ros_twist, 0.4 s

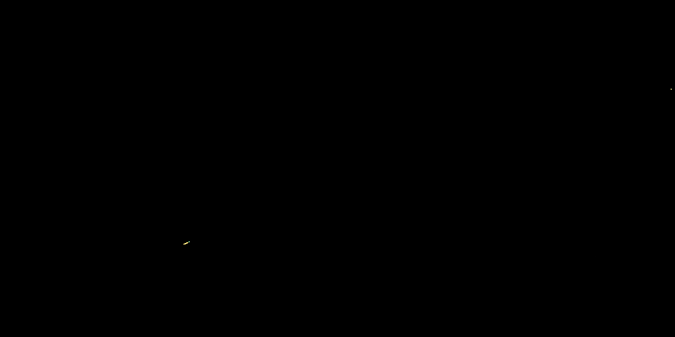R 594 -255 1211, 71 71 0, 0 0 -100, 138. L 432 13 1478, 0 0 -100, 0 -100 0, 138. Camera -655 -400 2070, 87 -5 -49, -1 -100 9

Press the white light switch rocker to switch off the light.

right_twist: {linear: {x: 0.000, y: 0.000, z: 0.000}, angular: {x: 0.00, y: 0.00, z: 0.00}}
right_gripper: {position: 0.138}
left_twist: {linear: {x: 0.000, y: 0.000, z: 0.000}, angular: {x: 0.00, y: 0.00, z: 0.00}}
left_gripper: {position: 0.138}
